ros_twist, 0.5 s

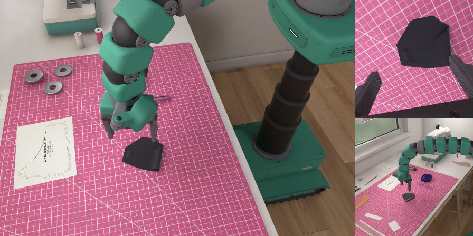R 683 334 941, 0 0 -100, -96 29 0, 94. Camera 682 810 1557, -15 -63 -77, -98 22 1

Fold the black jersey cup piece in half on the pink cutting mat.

twist: {linear: {x: -0.025, y: -0.001, z: 0.058}, angular: {x: 0.00, y: 0.00, z: 0.00}}
gripper: {position: 0.110}
